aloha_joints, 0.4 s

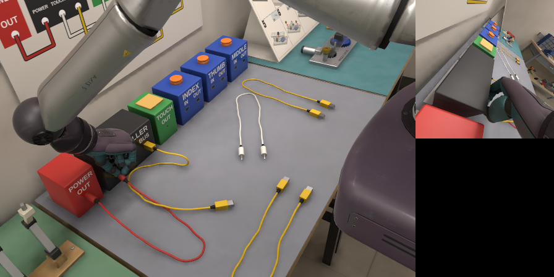R joints -15 78 31 59 117 -81 -30, 594 183 851, 3 2 -100, -3 -100 -2, 0, tips 13 42 123, 23 56 125, 6 56 125, -10 41 60, -21 41 55. Torso joints 789. Base. Camera 43 451 1394, 55 -54 -64, -75 -66 -8
[-0.254, 1.368, 0.537, 1.025, 2.043, -1.412, -0.519, 0.00, 0.013, 0.042, 0.123, 0.023, 0.056, 0.125, 0.006, 0.056, 0.125, -0.010, 0.041, 0.060, -0.021, 0.041, 0.055, 0.789, 0.000, 0.000, 0.000]

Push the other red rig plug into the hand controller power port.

[-0.268, 1.400, 0.539, 0.959, 2.046, -1.427, -0.552, 0.00, 0.015, 0.042, 0.123, 0.023, 0.053, 0.124, 0.006, 0.053, 0.124, -0.010, 0.041, 0.060, -0.021, 0.041, 0.055, 0.789, 0.000, 0.000, 0.000]
